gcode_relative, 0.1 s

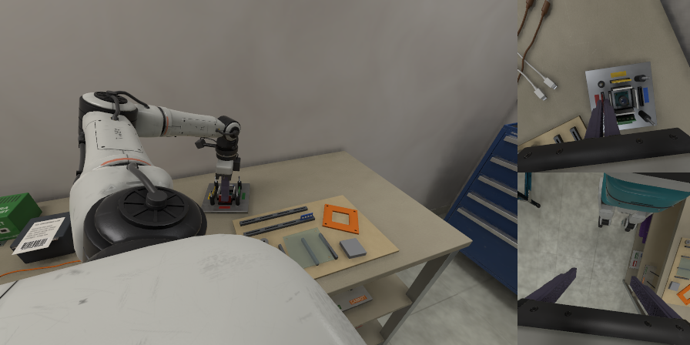R 371 -104 1205, 0 0 -100, 0 100 0, 128. L 196 694 900, -10 4 -99, 35 94 1, 4. Base. Head 70 33. Camera 101 84 1395, 29 79 -54, 94 -34 0

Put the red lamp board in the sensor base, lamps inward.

T2 G91 G1 X0.2 Y-0.1 Z-0.9 A-0.7 B-0.8 C0.1 S0.3
